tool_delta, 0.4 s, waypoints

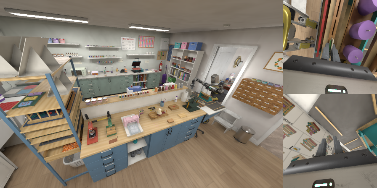R 1349 1024 2180, -7 96 -25, 99 4 -10, 24. L 1684 1074 2062, 10 97 -22, -91 1 -40, 7. Base. Camera 1199, 2 49 87, 100 -5 0

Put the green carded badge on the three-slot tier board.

R500500500 L498499505501500500494 B500500500
